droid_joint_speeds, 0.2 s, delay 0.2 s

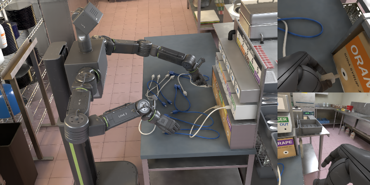R joints 85 94 -95 133 42 -50 109, 469 -335 211, 37 44 -82, 77 -64 0, 18, tips 12 18 105, 13 60 105, 6 37 62, -8 34 55, -18 33 50. L joints 67 32 -79 57 58 -57 145, 704 239 54, 57 -52 -64, 3 -77 64, 2, tips 14 -30 103, 13 -53 105, 5 -38 53, -9 -36 47, -18 -35 43. Torso joints 724. Base. Camera 411 -1484 1178, -6 83 -55, 100 2 -9

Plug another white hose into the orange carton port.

[0.00, 0.00, 0.00, 0.00, 0.00, 0.00, 0.00, 0.78, 0.000, 0.000, 0.000, 0.000, 0.000, 0.000, 0.000, 0.000, 0.000, 0.000, 0.000, 0.000, 0.000, 0.000, 0.000, 0.04, -0.15, 0.00, -0.18, -0.05, -0.18, 0.26, 1.00, 0.000, 0.000, 0.000, 0.000, 0.000, 0.000, 0.000, 0.000, 0.000, 0.000, 0.000, 0.000, 0.000, 0.000, 0.000, 0.000, 0.000, 0.000, 0.00]
